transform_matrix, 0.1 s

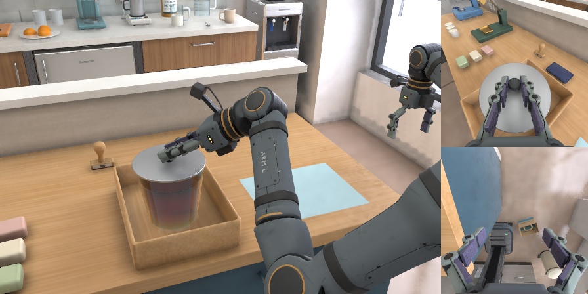R 641 -216 955, 0 0 -100, 0 -100 0, 106. L 559 498 1078, 52 67 -52, 79 -62 0, 24. Camera -191 655 1503, 83 -30 -48, -34 -94 0
right matrix: 1.000 0.000 -0.002 0.641 0.000 -1.000 -0.002 -0.216 -0.002 0.002 -1.000 0.955; gripper: 0.106
left matrix: 0.322 0.788 0.525 0.559 0.412 -0.616 0.672 0.498 0.852 0.000 -0.523 1.078; gripper: 0.024

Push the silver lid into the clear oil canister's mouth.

right matrix: 1.000 0.000 -0.001 0.641 0.000 -1.000 -0.001 -0.216 -0.001 0.001 -1.000 0.955
left matrix: 0.323 0.788 0.524 0.559 0.413 -0.616 0.671 0.498 0.851 0.000 -0.525 1.079; gripper: 0.000
